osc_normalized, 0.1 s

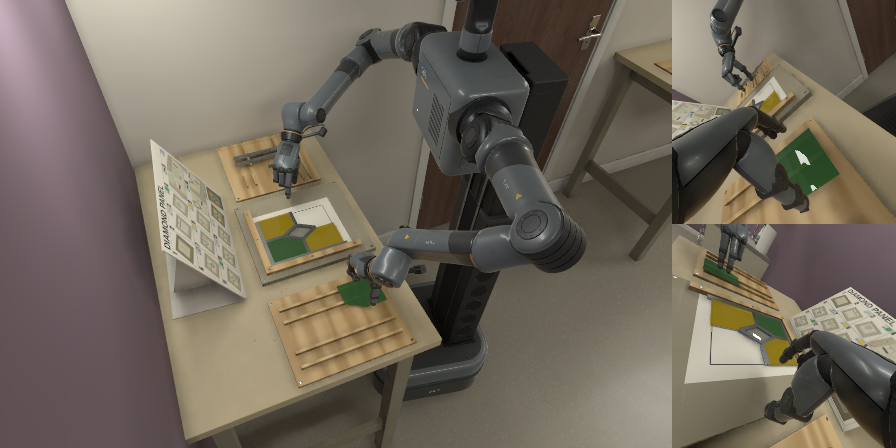R 479 -152 64, 7 15 -99, 46 87 16, 41, tips 17 7 124, 27 86 125, 6 44 75, -13 40 66. L 332 237 51, 10 -1 -99, -20 98 -3, 95, tips 16 9 123, 29 -101 125, 6 -103 125, -13 -40 66. Base. Camera 538 942 1061, -12 -67 -73, -98 18 0

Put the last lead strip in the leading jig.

[0.028, -0.137, 0.000, -0.018, 0.019, -0.171, 0.13, 0.000, 0.000, 0.000, 0.000, 0.000, 0.000, 0.000, 0.000, 0.000, 0.000, 0.000, 0.000, 0.000, 0.000, 0.000, 0.000, 0.000, 0.000, -0.98, 0.000, 0.000, 0.000, 0.000, 0.000, 0.000, 0.000, 0.000, 0.000, 0.000, 0.000, 0.000, 0.000, 0.000, 0.000]
